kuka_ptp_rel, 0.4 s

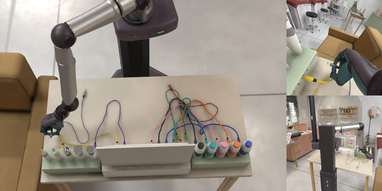R joints 65 86 16 77 43 -35 -3, 391 -505 850, 35 -10 -93, -28 -96 0, 0, tips 17 35 106, 19 55 107, 7 45 62, -10 43 56, -22 42 51. Torso joints 918. Base. Camera 1122 -190 2581, -44 8 -90, 22 98 -1

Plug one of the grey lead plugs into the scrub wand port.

PTP_REL {A1 -1.19, A2 2.83, A3 -0.11, A4 -4.24, A5 0.27, A6 1.30, A7 -0.86}
GRIP(0.6)
SET_torso({t1 0.9})
